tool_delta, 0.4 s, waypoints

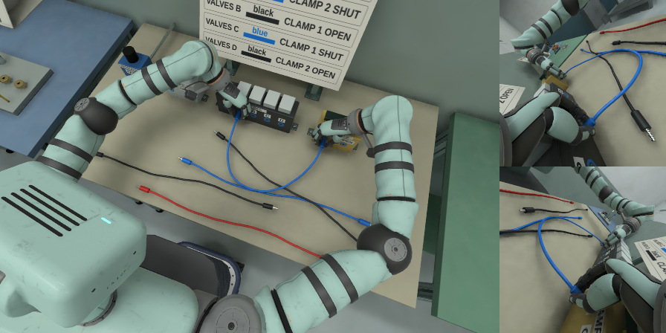R 210 641 325, -1 100 -1, -95 -1 32, 7, tips 15 29 104, 18 49 105, 8 49 105. L -38 642 420, 0 100 -1, -93 0 36, 7, tips 15 -31 104, 17 -51 105, 4 -50 105. Base. Camera 687, 0 93 37, 100 0 0

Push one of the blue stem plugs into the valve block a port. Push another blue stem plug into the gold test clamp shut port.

R494499502500500500493t502532483i498482492m496484491 L492502502499499499493t503467481i500518492m500515492 B500500500
